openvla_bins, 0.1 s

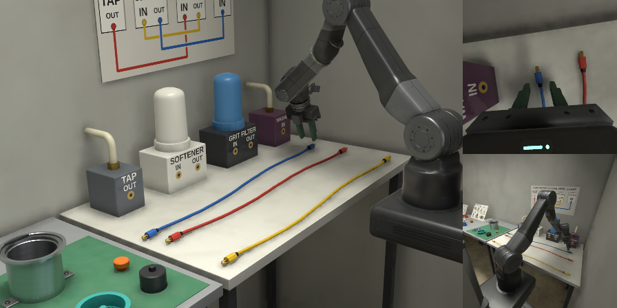R 268 -64 2037, 26 80 54, 75 18 -64, 40. Camera 640, -3 -95 -31

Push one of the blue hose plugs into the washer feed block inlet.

130 135 133 128 122 126 93
